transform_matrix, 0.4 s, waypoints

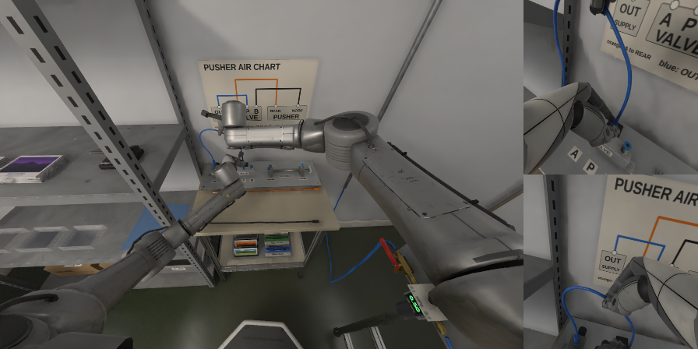R 804 220 271, 22 43 -88, 97 -2 23, 0, tips 17 43 135, 18 56 136, 7 49 67, -11 46 60. L 807 142 95, 61 -50 -62, -63 -78 0, 0, tips 17 -39 133, 18 -61 135, 7 -49 68, -11 -46 60. Base. Head 3 44. Camera 139 6 667, 71 4 -70, 5 -100 0
right matrix: -0.081 0.972 0.219 0.804 0.903 -0.022 0.430 0.220 0.422 0.232 -0.876 0.271; gripper: 0.000; thumb: 0.017 0.043 0.135; index: 0.018 0.056 0.136; middle: 0.007 0.049 0.067; ring: -0.011 0.046 0.060
left matrix: 0.479 -0.630 0.611 0.807 -0.387 -0.776 -0.498 0.142 0.788 0.002 -0.616 0.095; gripper: 0.000; thumb: 0.017 -0.039 0.133; index: 0.018 -0.061 0.135; middle: 0.007 -0.049 0.068; ring: -0.011 -0.046 0.060
base: 0.000 0.000 0.000
head: 0.054 0.769

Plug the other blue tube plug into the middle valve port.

right matrix: -0.081 0.972 0.219 0.804 0.906 -0.020 0.423 0.220 0.416 0.233 -0.879 0.272; gripper: 0.001; thumb: 0.019 0.057 0.130; index: 0.020 0.043 0.132; middle: 0.007 0.048 0.068
left matrix: 0.480 -0.629 0.611 0.807 -0.382 -0.777 -0.500 0.141 0.789 0.006 -0.614 0.089; thumb: 0.020 -0.067 0.120; index: 0.023 -0.031 0.120
head: 0.042 0.755
